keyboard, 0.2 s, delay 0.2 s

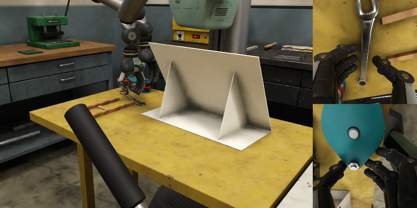R -28 346 1380, 11 99 -9, 59 0 81, 32, tips 0 -44 145, 23 28 147, 0 6 147, -23 4 147. L -105 363 1256, 0 100 0, -87 0 -48, 27, tips 0 23 145, 23 -22 147, 0 -21 147, -23 -21 147. Base. Camera 1263, 0 32 95, 100 0 0

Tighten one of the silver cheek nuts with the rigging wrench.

R> x17 thumb 0 1 0 index 0 -3 0
